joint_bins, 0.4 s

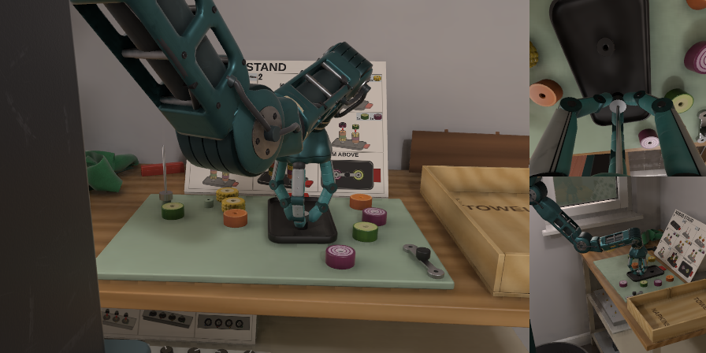R joints 32 34 72 39 -99 106, 528 -205 42, -2 -1 -100, -63 -77 2, 20, tips 0 -18 152, 16 9 152, -15 9 152. Torso joints 702. Camera -232 -166 331, 96 3 -28, 3 -100 0

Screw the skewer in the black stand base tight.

121 106 167 86 179 233 8 128 128 128 127 128 127 128 127 128 128
